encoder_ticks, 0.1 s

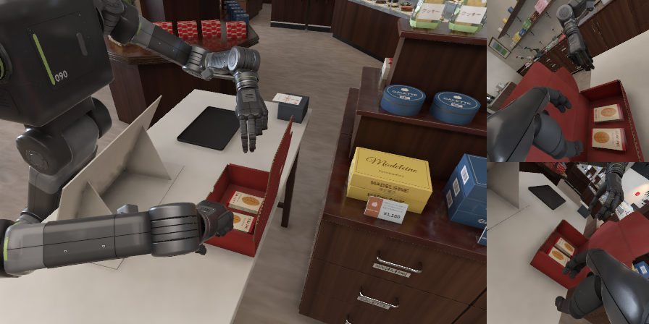R joints 55 46 -61 79 106 -69 -69, 480 -196 941, 0 11 -99, 3 99 11, 40, tips 15 19 124, 24 75 126, 6 75 125, -10 40 66, -21 39 60. L joints 44 35 -42 100 74 -63 -24, 486 80 1011, 11 -19 -97, -40 89 -22, 60, tips 15 -9 125, 23 -84 126, 6 -84 125, -10 -41 66, -21 -39 59. Torso joints 391. Base. Camera 667 -560 1470, -22 75 -62, 96 29 1
2677,2566,1355,2948,3253,1263,1264,40,15,19,124,24,75,126,6,75,125,-10,40,66,-21,39,60,2553,2452,1569,3191,2889,1329,1772,60,15,-9,125,23,-84,126,6,-84,125,-10,-41,66,-21,-39,59,391,0,0,2048

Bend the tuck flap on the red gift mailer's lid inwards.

2678,2566,1355,2948,3253,1263,1264,40,15,19,124,24,74,126,6,74,125,-10,40,65,-21,39,60,2539,2469,1609,3216,2882,1351,1871,60,15,-10,125,23,-84,126,6,-85,125,-10,-41,65,-21,-39,60,391,0,0,2048
